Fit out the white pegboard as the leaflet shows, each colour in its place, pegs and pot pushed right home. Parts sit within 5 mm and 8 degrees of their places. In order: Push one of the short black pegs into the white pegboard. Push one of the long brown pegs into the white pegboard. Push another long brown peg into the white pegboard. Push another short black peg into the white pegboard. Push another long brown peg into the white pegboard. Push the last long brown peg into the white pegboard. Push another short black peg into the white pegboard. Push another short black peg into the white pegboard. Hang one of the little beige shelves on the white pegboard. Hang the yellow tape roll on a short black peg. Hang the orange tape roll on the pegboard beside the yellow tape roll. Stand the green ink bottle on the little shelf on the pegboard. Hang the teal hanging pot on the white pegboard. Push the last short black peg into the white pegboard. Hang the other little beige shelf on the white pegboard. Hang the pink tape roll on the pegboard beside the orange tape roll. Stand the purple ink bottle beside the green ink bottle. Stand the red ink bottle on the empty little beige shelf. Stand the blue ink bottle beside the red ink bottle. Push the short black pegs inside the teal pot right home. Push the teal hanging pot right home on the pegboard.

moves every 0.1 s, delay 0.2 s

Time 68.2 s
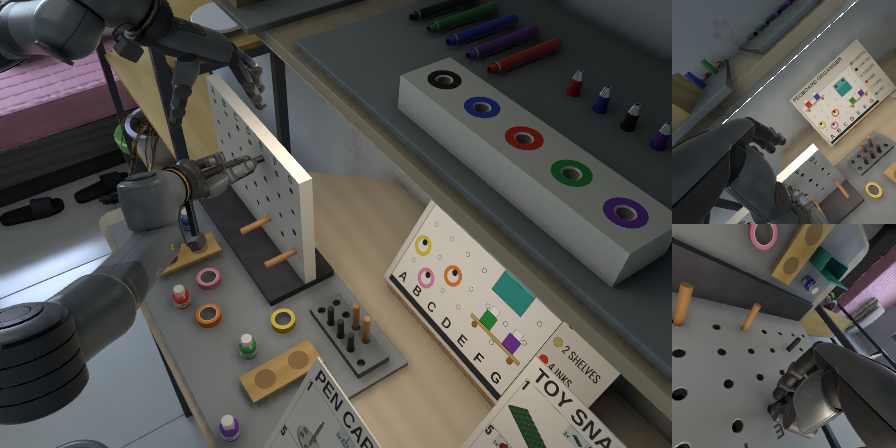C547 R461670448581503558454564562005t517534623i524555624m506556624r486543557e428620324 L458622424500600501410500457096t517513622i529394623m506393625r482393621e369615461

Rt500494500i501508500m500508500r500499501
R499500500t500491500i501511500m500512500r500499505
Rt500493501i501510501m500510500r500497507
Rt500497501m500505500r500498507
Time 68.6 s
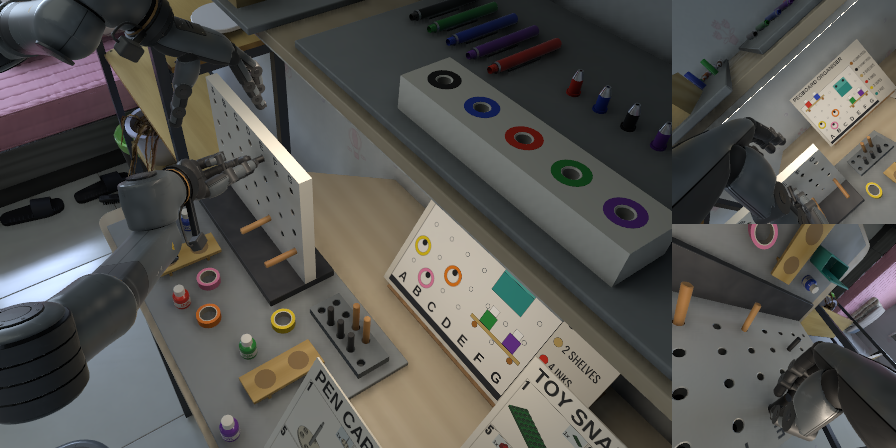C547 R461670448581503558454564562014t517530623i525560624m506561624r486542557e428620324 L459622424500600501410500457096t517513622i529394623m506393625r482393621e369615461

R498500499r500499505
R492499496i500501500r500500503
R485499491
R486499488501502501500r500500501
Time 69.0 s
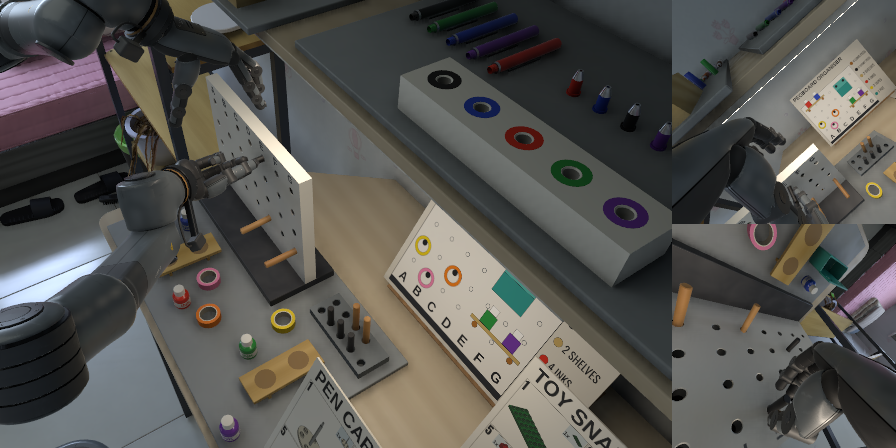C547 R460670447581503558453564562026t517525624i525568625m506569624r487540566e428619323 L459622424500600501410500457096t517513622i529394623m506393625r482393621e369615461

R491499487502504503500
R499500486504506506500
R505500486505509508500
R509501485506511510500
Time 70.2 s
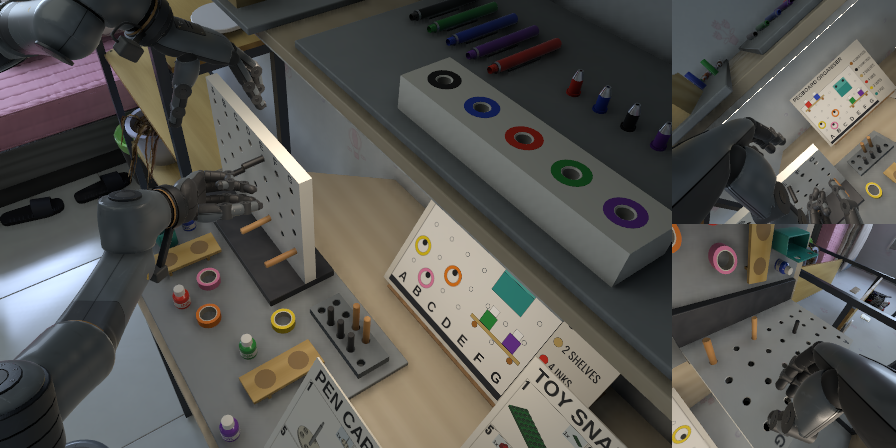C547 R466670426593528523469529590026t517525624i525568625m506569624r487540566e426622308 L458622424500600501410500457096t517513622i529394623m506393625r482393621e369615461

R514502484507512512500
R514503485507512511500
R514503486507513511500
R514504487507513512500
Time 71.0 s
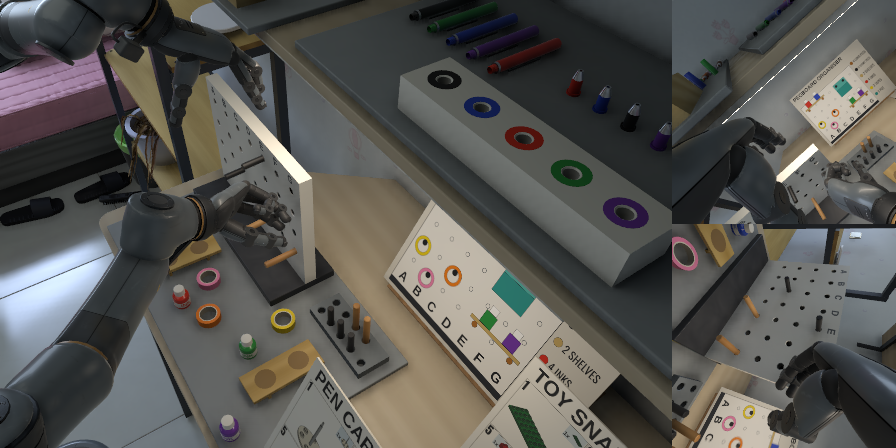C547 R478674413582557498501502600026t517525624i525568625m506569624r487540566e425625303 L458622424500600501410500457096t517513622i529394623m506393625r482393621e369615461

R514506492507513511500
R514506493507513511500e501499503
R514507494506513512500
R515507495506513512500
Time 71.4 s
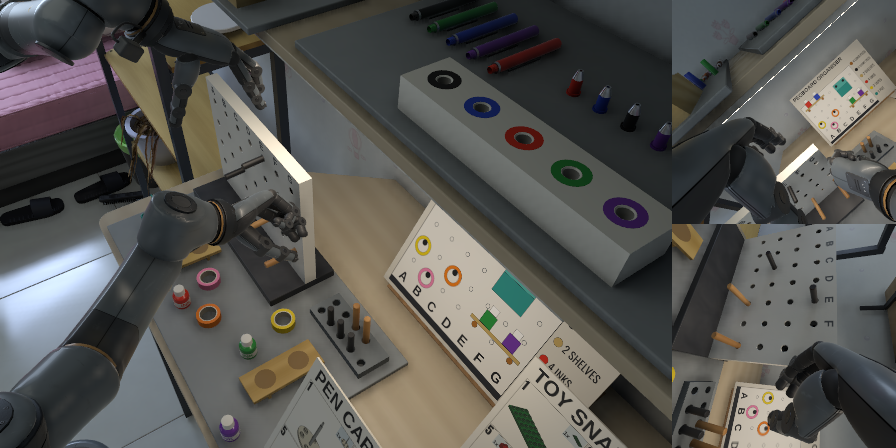C547 R484677409569571491521493598026t517525624i525568625m506569624r487540566e425625304 L458622424500600501410500457096t517513622i529394623m506393625r482393621e369615461

R515508496507512511500
R515509496507512511500
R515510496507513511500
R515510496507513511500
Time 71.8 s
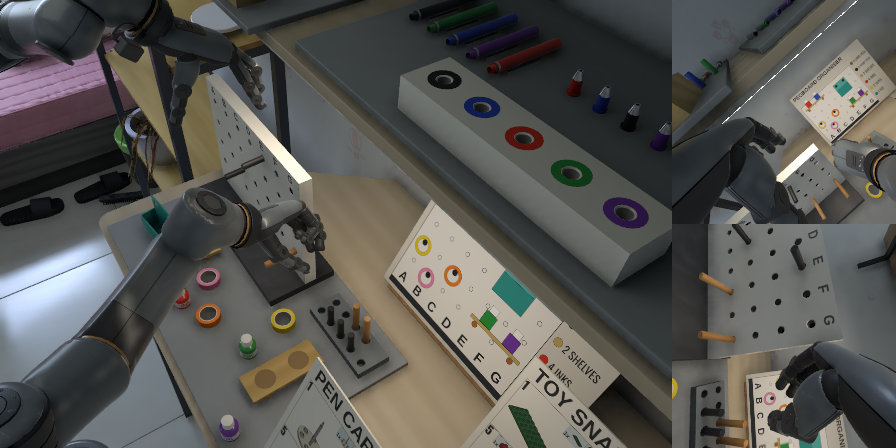C547 R490681406553584487541489591026t517525624i525568625m506569624r487540566e426627306 L458622424500600501410500457096t517513622i529394623m506393625r482393621e369615461

R516510495507513511500
R517510496507512511500
R517512496507512512500
R517513495507513512500
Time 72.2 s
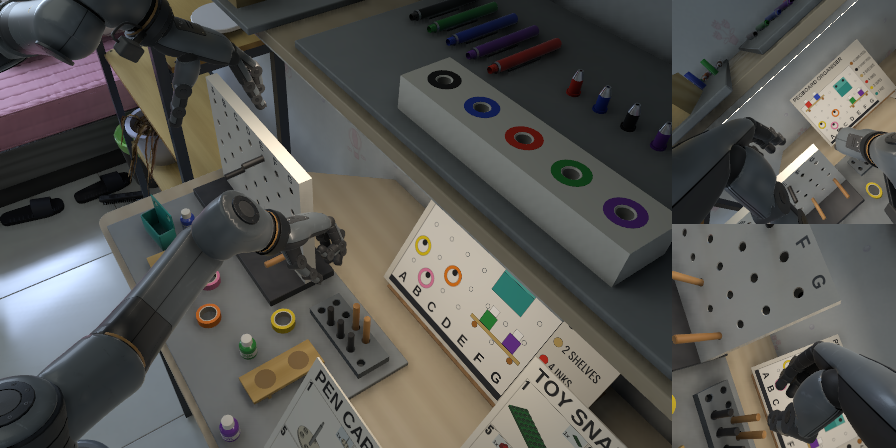C547 R496685405538592487557488581026t517525624i525568625m506569624r487540566e427629309 L458622424500600501410500457096t517513622i529394623m506393625r482393621e369615461

R516514496507513511500
R515514497507512511500
R514515497507512511500
R513517497507512510500
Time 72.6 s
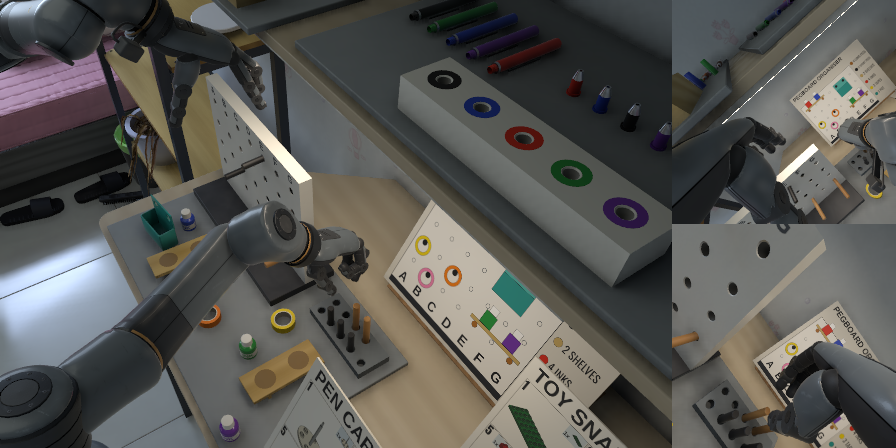C547 R503693403516598493575493566026t517525624i525568625m506569624r487540566e428633315 L459622424500600501410500457096t517513622i529394623m506393625r482393621e369615461

R512520497506511509500
R510521498504507506500e500508511
R506523499502503503500
R502520500
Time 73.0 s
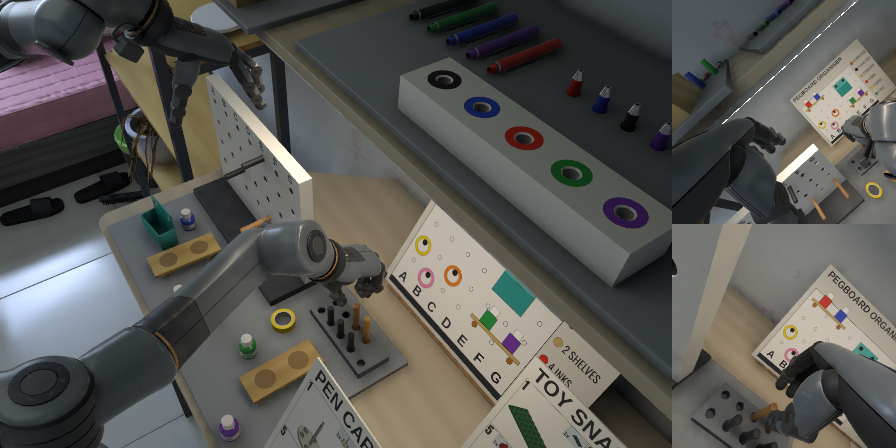C547 R507700402502600500584498554026t517525624i525568625m506569624r487540566e429637319 L458622424500600501410500457096t517513622i529394623m506393625r482393621e369615461

R500517499
R499508500
R499502500
R500500500
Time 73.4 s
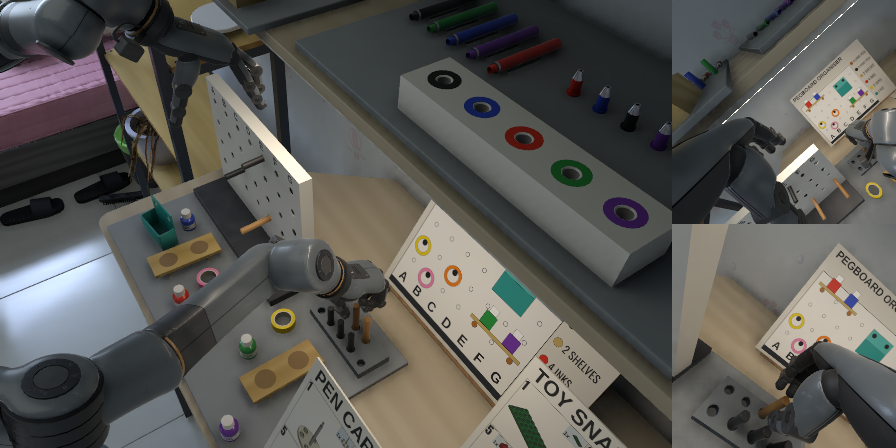C547 R508708402501600501585499552026t517525624i525568625m506569624r487540566e428641322 L459622424500600501410500457096t517513622i529394623m506393625r482393621e369615461

R500500500500501500500
R500500500
hold
Rt500503500i500497500m500497500
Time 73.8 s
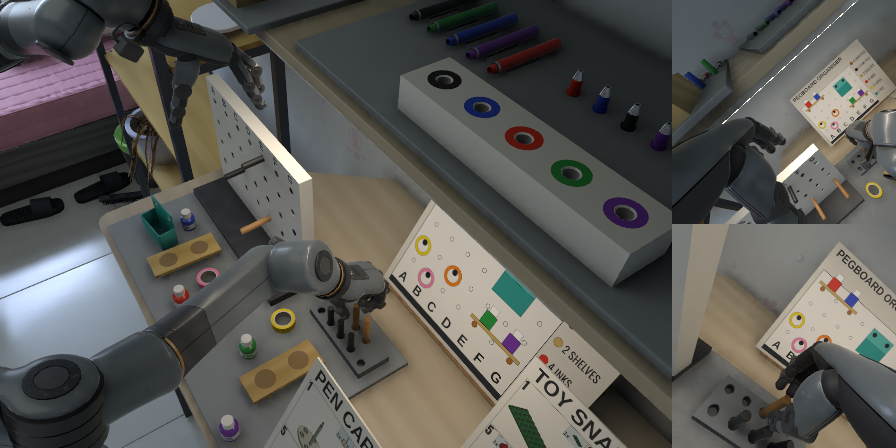C547 R508708402501600501586499552026t517525624i525568625m506569624r487540566e428641322 L459622424500600501410500457096t517513622i529394623m506393625r482393621e369615461

Rt500505500i500495500m500495500
Rt500505500
Rt500505500i500495500m500495500
Rt500505500i500495500m500495500
Rt500504500i500495500m500495500
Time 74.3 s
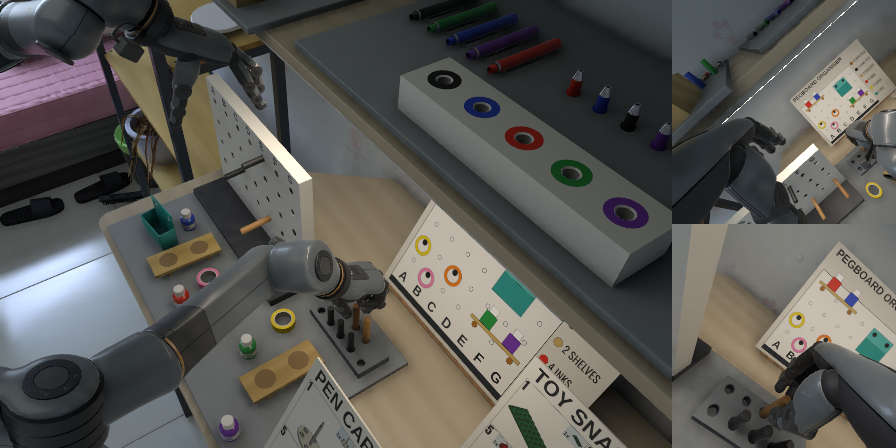C547 R508708402501600501586499552017t517530624i525564625m506564624r487540566e428641322 L458622424500600501410500457096t517513622i529394623m506393625r482393621e369615461

Rt500505500i499495500m500495500
Rt500505500i499495500m500495500
Rt500505500i499494500m500495500
Rt500500499i499494500m500500499
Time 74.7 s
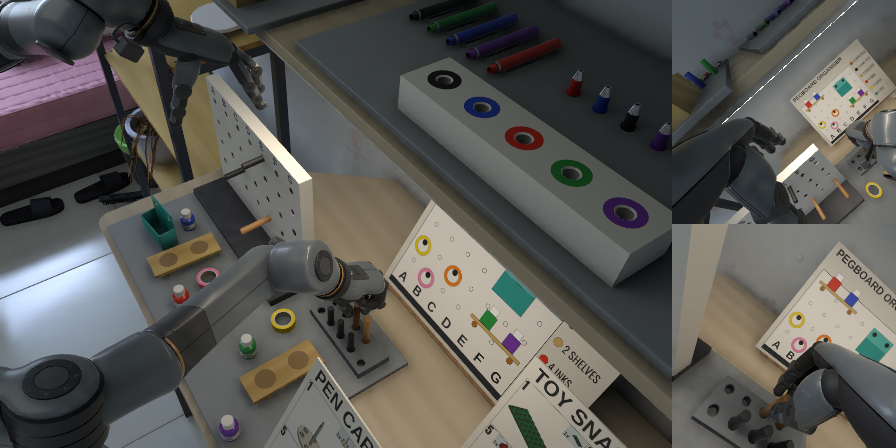C547 R508708402501600501586499552006t517535624i524557625m506558625r487540566e428641322 L458622424500600501410500457096t517513622i529394623m506393625r482393621e369615461

Rt500507498i500497499m500497499
Rt501513495i500496497m500495497r500500497
R500498500
R499489500m500494497r500500497
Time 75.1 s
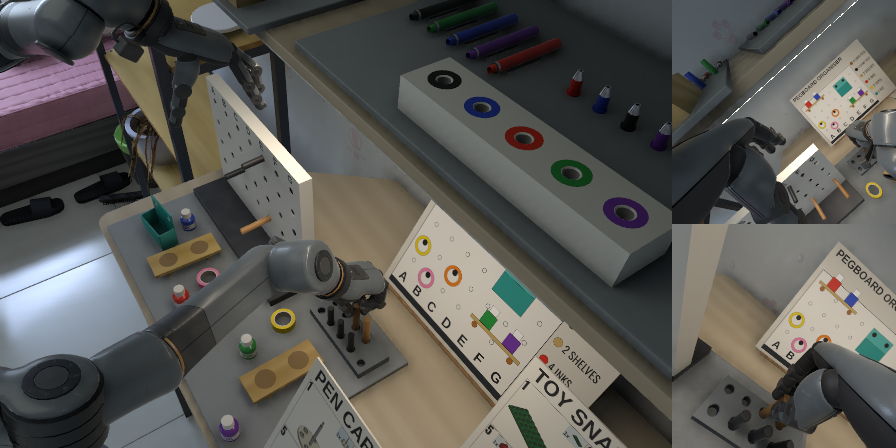C547 R508708402501600501586499552003t517537624i524554625m506557625r487540566e428641322 L459622424500600501410500457096t517513622i529394623m506393625r482393621e369615461

R499479500500499499500i500496499m500493497r500500497
R494476500501498494500t501510497m500492497r500500497
R489477502501496490500r500500497
R484480502502494487500t501511497r500500497
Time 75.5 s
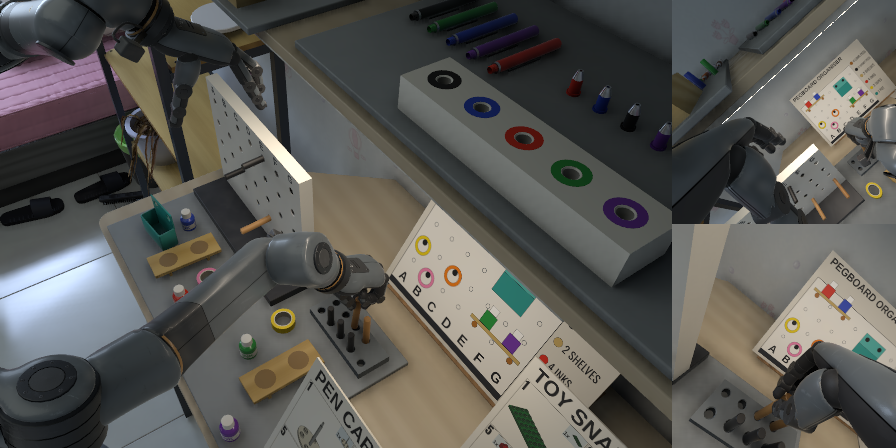C547 R508701402505600502585495553001t517538623i524554624m506558625r487540562e428638318 L459622425500600501410500457096t517513622i529394623m506393625r482393621e369615461

R480483503503493484500t501513496i500495498m500492496
R476485505503493483500t501514495i500494498m500491496r500501497
R474486507502493484500t501515495
R470486510502492483500
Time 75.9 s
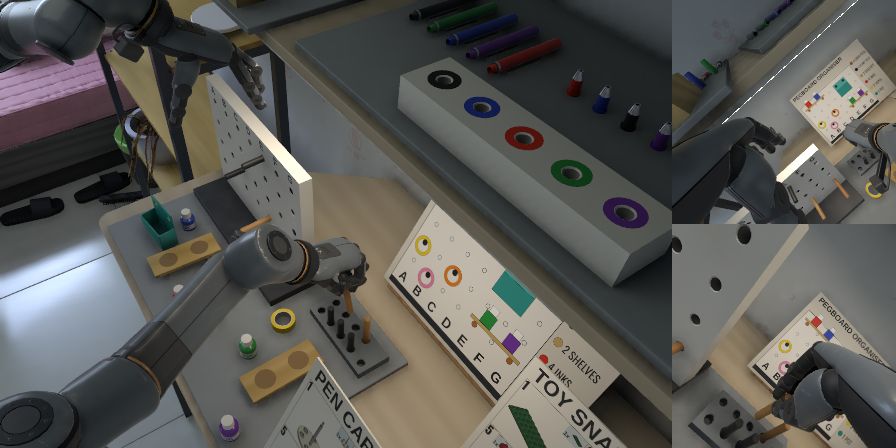C547 R500693404527596506576475560001t517538623i524554624m506557625r487541559e426638307 L458622424500600501410500457096t517513622i529394623m506393625r482393621e369615461

R466487512503492483500m500490495r500501499e494510484
R464488513503492483500e495510488
R464489514503493483500e496513493
R462491517503493483500e497514497
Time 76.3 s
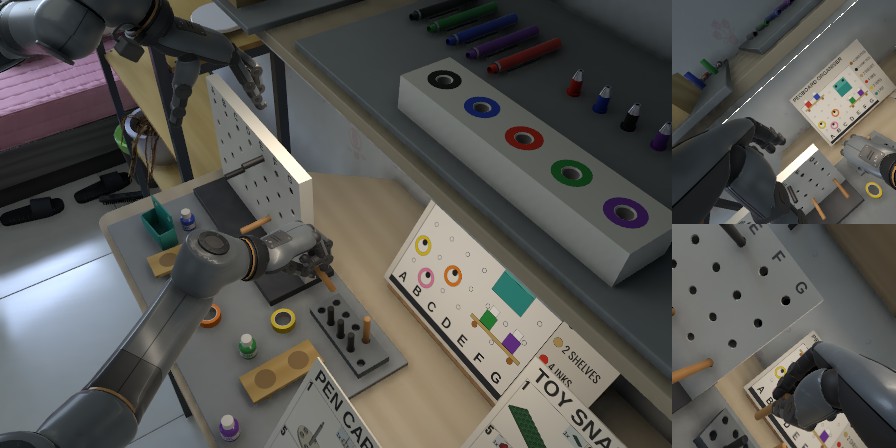C547 R487686409550586513560455567000t517539623i524554624m506558625r487542557e424641299 L458622424500600501410500457096t517513622i529394623m506393625r482393621e369615461

R460490519503492483500
R458490522502492483500
R457490524502493483500
R458491525503493483500
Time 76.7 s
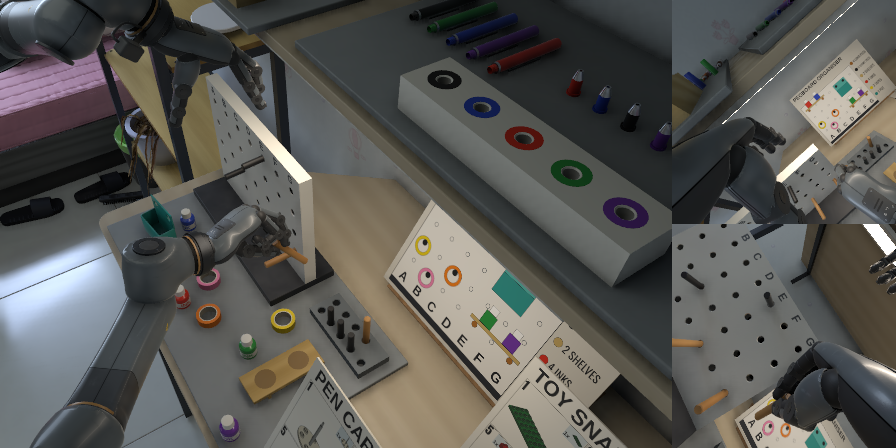C547 R470681417568570523538440570000t517539623i524553624m506558625r487542557e423647299 L459622424500600501410500457096t517513622i529394623m506393625r482393621e369615461

R460492526503493483500e502514518
R461493527502493483500e503512522
R463493529502492483500e502512525
R465494530502492483500e501512527
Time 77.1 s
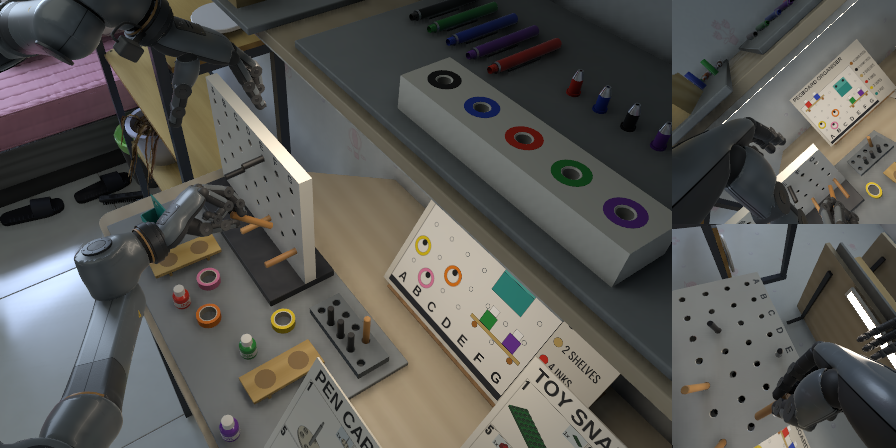C547 R453676429581549533514430571000t517539623i524553624m506558625r487542557e424654307 L458622424500600501410500457096t517513622i529394623m506393625r482393621e369615461

R467493529503493483500e501509528
R471493529503493483500e501507528
R475494529502492483500e500504528
R481496529502492483500e500501527
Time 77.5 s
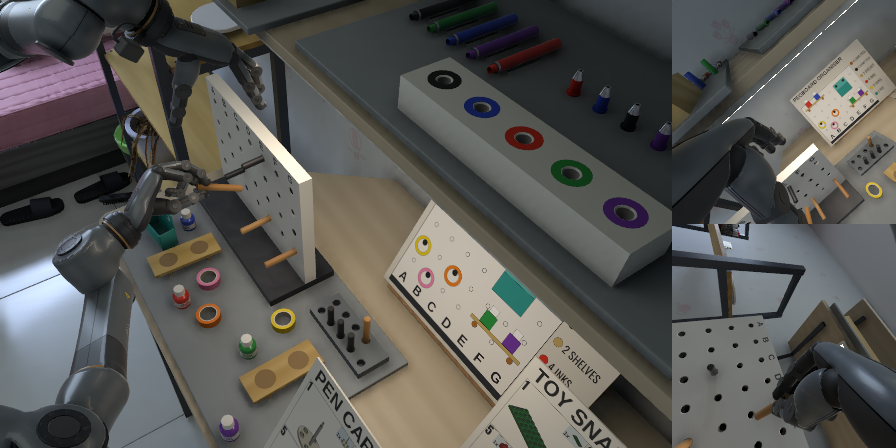C547 R440673441586529542491428568000t517539623i524553624m506558625r487542557e424658316 L458622424500600501410500457096t517513622i529394623m506393625r482393621e369615461

R486498528503493484500e499500527
R492498527502493485500e499497524
R497498525502494487500e500493522
R505498520501496491500e500494517
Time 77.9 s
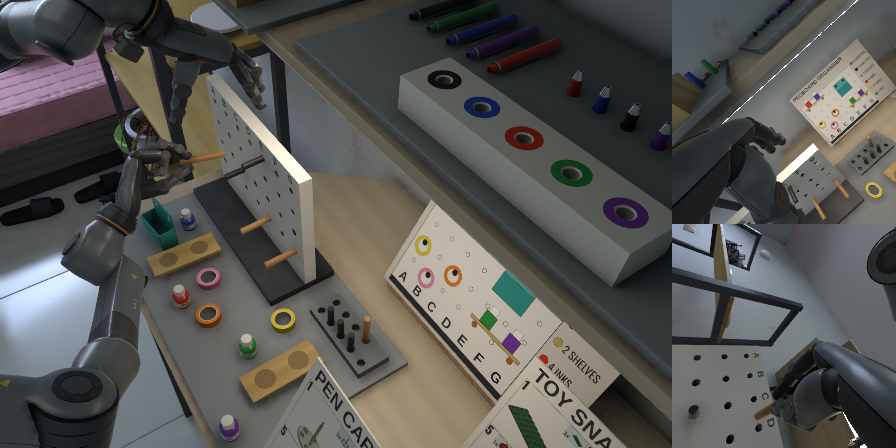C547 R432670455585503553463432563000t517539623i524553624m506558625r487542557e424659331 L458622424500600501410500457096t517513622i529394623m506393625r482393621e369615461

R509499515500497495500
R507499507
hold
R500499500
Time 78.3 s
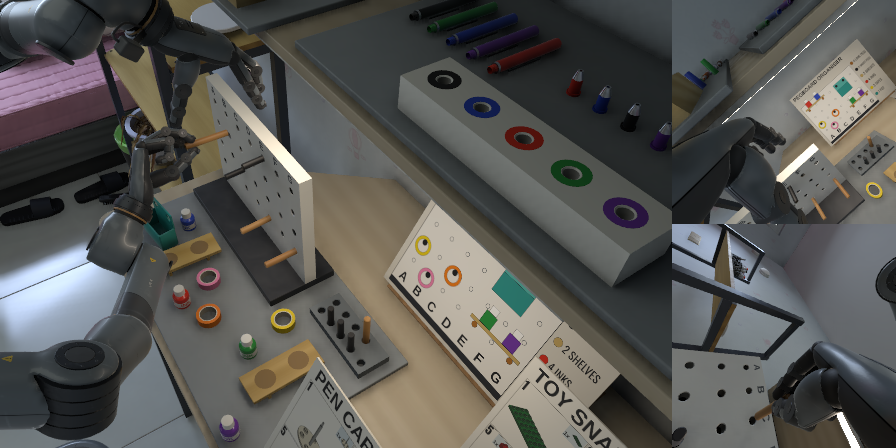C547 R434669462582494557454435561000t517539623i524553624m506558625r487542557e424657337 L459622425500600501410500457096t517513622i529394623m506393625r482393621e369615461

R500499500
hold
R504500502501500499500t500514495i500496498m500489494r500501500
R507500504
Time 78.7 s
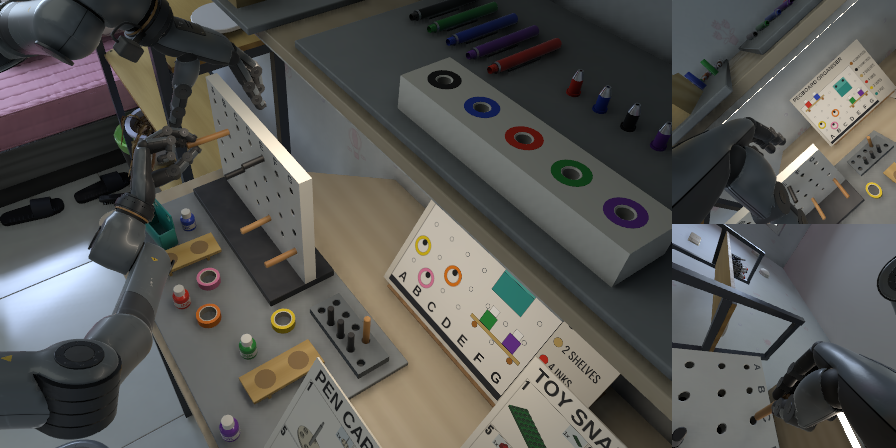C547 R434669462582495557454435561000t517539623i524553624m506558625r487542557e424657337 L458622424500600501410500457096t517513622i529394623m506393625r482393621e369615461

R508500505501500499500
R507499504501501499500
R506499504
R506500503
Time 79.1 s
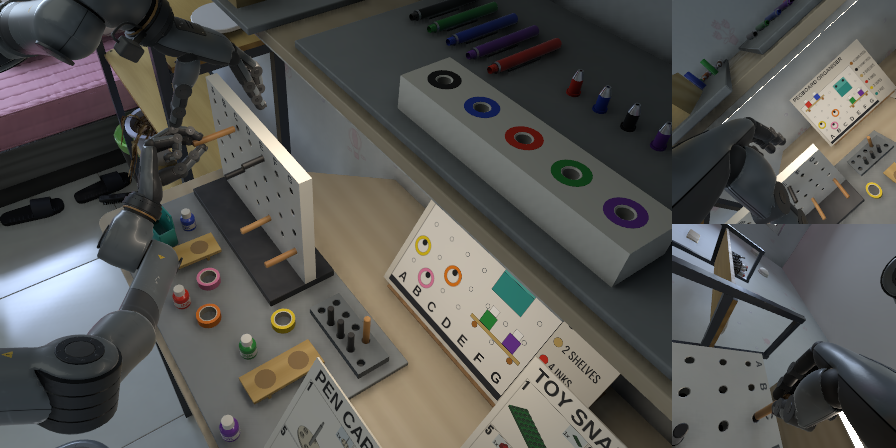C547 R438669464582492556453435560000t517539623i524553624m506557625r486543557e424657339 L459622424500600501410500457096t517513622i529394623m506393625r482393621e369615461

R506500503
R505500504
R503500503
hold
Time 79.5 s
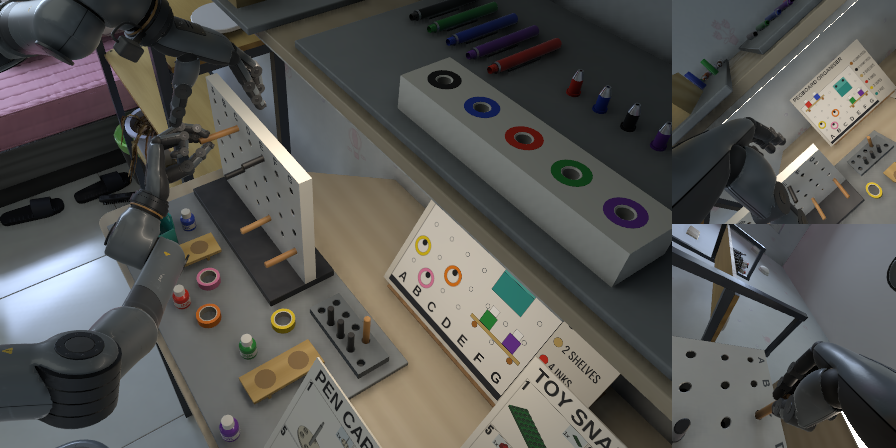C547 R440669465583492556453435560000t517539623i524553624m506557625r486543557e423657340 L458622424500600501410500457096t517513622i529394623m506393625r482393621e369615461

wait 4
R499500500
hold
hold
R502500501
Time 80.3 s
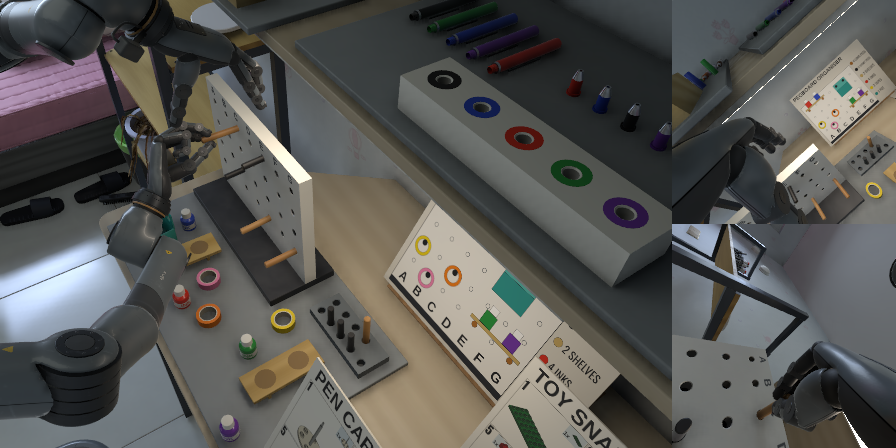C547 R441669466583492556453435560000t517539623i524553624m506557625r486543557e423657340 L459622424500600501410500457096t517513622i529394623m506393625r482393621e369615461

R504500503
R505499504
R504499503
R503499502
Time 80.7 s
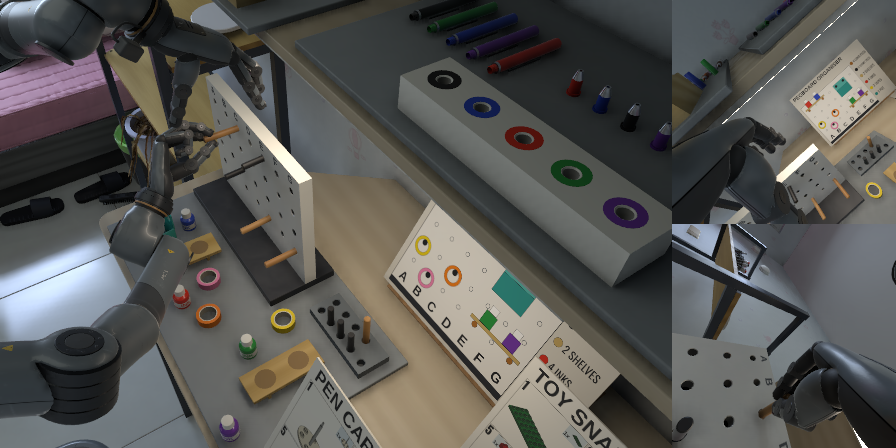C547 R442669467583492556453435560000t517539623i524553624m506557625r486543557e423657341 L458622424500600501410500457096t517513622i529394623m506393625r482393621e369615461

hold
R501499500
hold
Rt499510496i500498499m500491496
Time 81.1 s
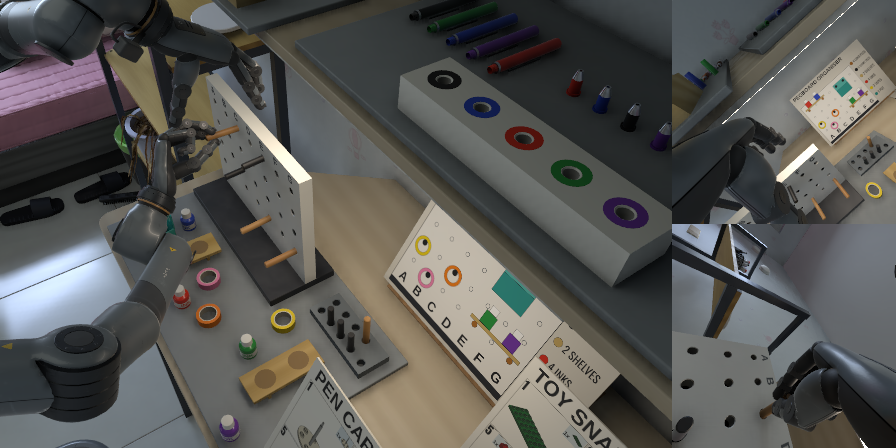C547 R443669467583492556453435560000t517539623i524553624m506557625r486543557e423656342 L458622424500600501410500457096t517513622i529394623m506393625r482393621e369615461

Rt500504499i500499500m500497499
R501500500t500499500i500501500m500501500
Rt500499500i500501500m500501500
Rt500498500i500502500m500502500
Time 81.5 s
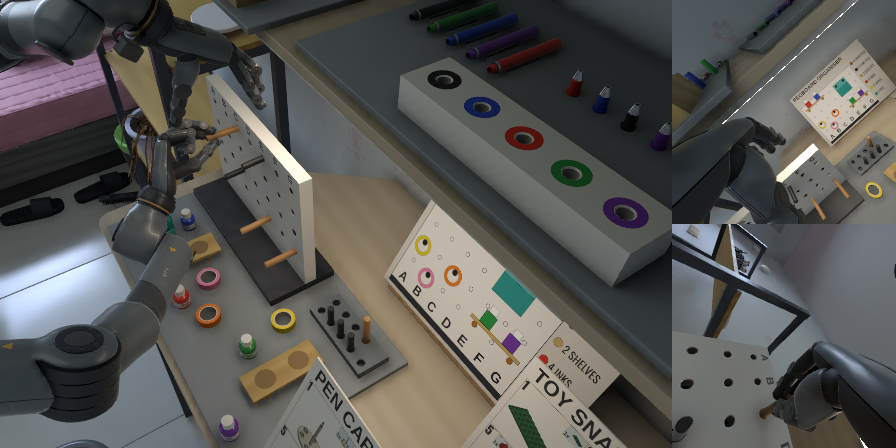C547 R443669467583492556453435560002t517537624i524554624m506558625r486543557e423656342 L458622424500600501410500457096t517513622i529394623m506393625r482393621e369615461

Rt500498500i500503500m500502500
Rt500494500i501507500m500505499r500499502
Rt500489500i501513500m500511499r500499505
Ri501511501m500508500r500497507
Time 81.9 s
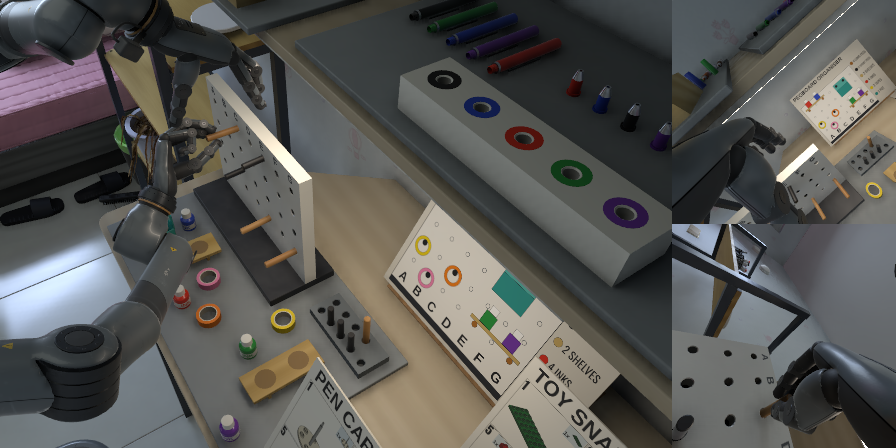C547 R443669467583492556453435560008t517534624i524557624m506561625r486543557e423656342 L459622424500600501410500457096t517513622i529394623m506393625r482393621e369615461

Rt500494500m500504500r500498507
hold
Ri500501500r500500503
R498500499
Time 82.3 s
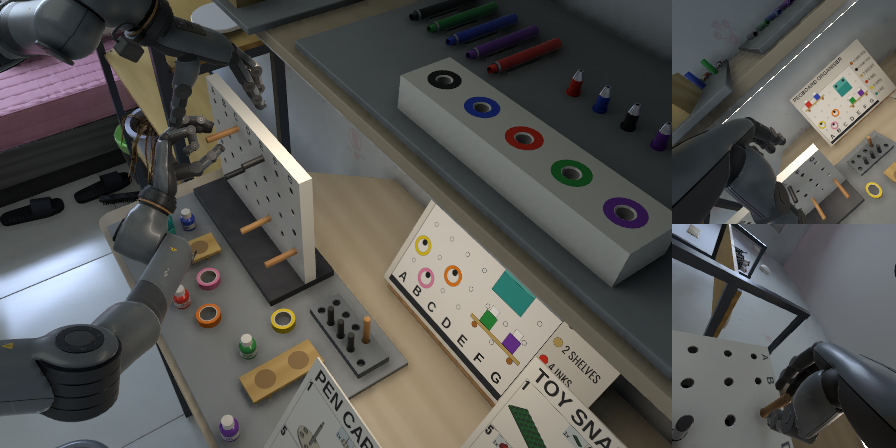C547 R443669467583492556453435560026t517525624i525568625m506569625r487540565e423656342 L458622424500600501410500457096t517513622i529394623m506393625r482393621e369615461

R491500494
R485500489e502500491
R486500487500500501500
R491500487500502503500
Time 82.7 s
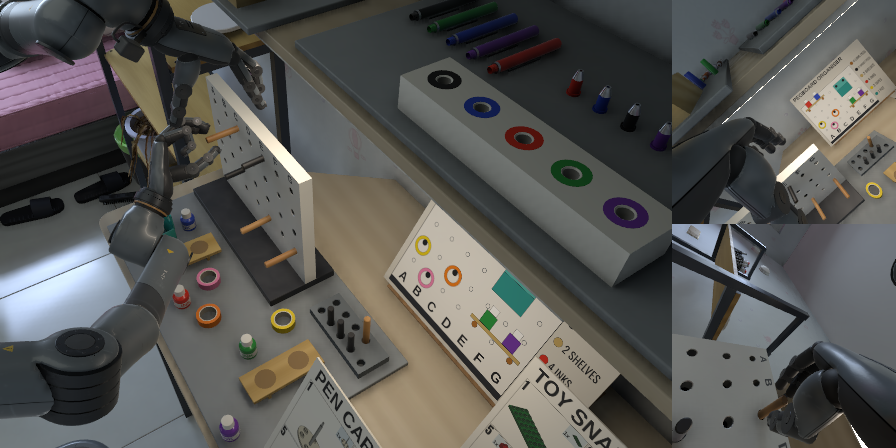C547 R439669465583492556453435560027t517525624i525568625m506569624r487540566e423656339 L459622424500600501410500457096t517513622i529394623m506393625r482393621e369615461

R498501486500504507500
R504502485500505511500
R510503482500507514500
R513503478500508515500
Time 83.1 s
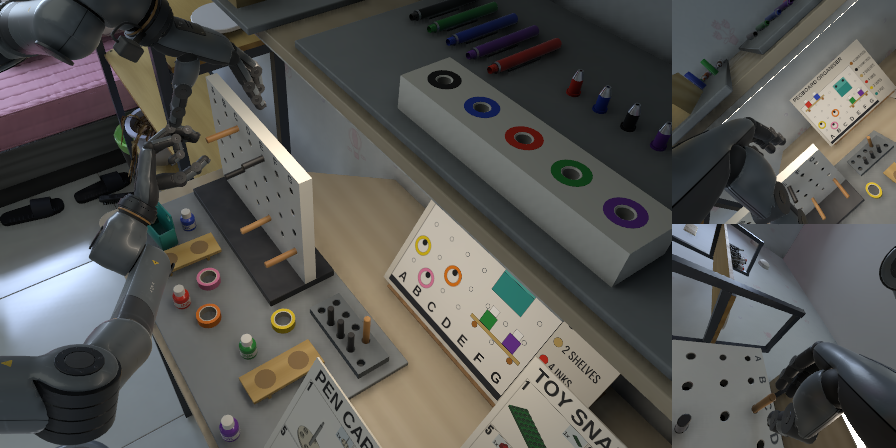C547 R438670459585501552463431562027t517525624i525568625m506569624r487540566e424659334 L458622424500600501410500457096t517513622i529394623m506393625r482393621e369615461

R516505475500509516500e500504481
R519506474500509516500
R523506473500509516500
R525507471500508516500
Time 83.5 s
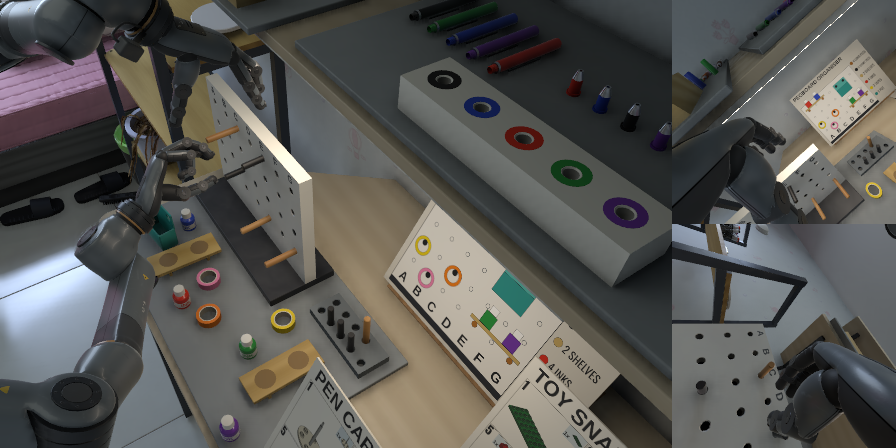C547 R445673448589522541489425565027t517525624i525568625m506569624r487540566e423661325 L458622424500600501410500457096t517513622i529394623m506393625r482393621e369615461

R528507470500508516500e500497476
R529507470500509515500e500495478
R530507470500509516500e499495478
R531507470500508516500e499492478
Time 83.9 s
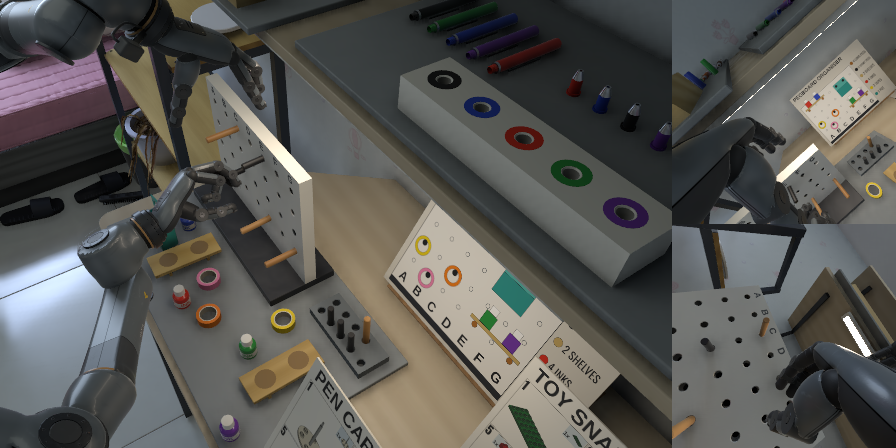C547 R456676436586541532512425565027t517525624i525568625m506569624r487540566e423661317 L458622424500600501410500457096t517513622i529394623m506393625r482393621e369615461

R531507471499508516500e499491480
R533508472499509516500e499491483
R533509473500509516500e500490486
R532509473500509516500
